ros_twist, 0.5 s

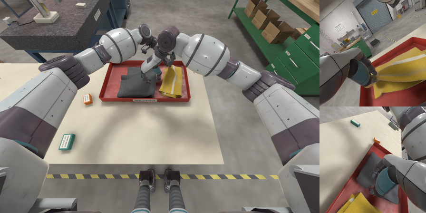R 625 41 128, 1 -15 -99, 0 99 -15, 31, tips 21 32 153, 30 83 155, 6 83 155. L 813 -68 92, 0 -24 -97, 1 97 -24, 0, tips 21 -45 154, 30 -64 155, 6 -63 154. Base. Head 0 62. Camera 176 0 632, 47 0 -88, 0 -100 0

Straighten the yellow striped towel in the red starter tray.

right_twist: {linear: {x: 0.000, y: 0.000, z: 0.000}, angular: {x: 0.00, y: 0.00, z: 0.00}}
right_gripper: {position: 0.031}
right_thumb: {thumb_x: 0.000, thumb_y: 0.000, thumb_z: 0.000}
right_index: {index_x: 0.000, index_y: 0.000, index_z: 0.000}
right_middle: {middle_x: 0.000, middle_y: 0.000, middle_z: 0.000}
left_twist: {linear: {x: -0.002, y: 0.029, z: 0.017}, angular: {x: -0.16, y: 0.00, z: 0.00}}
left_gripper: {position: 0.000}
left_thumb: {thumb_x: 0.000, thumb_y: 0.000, thumb_z: 0.000}
left_index: {index_x: 0.000, index_y: 0.000, index_z: 0.000}
left_middle: {middle_x: 0.000, middle_y: 0.000, middle_z: 0.000}
cmd_vel: {linear: {x: 0.000, y: 0.000}, angular: {z: 0.000}}
head: {pan: 0.00, tilt: 0.00}
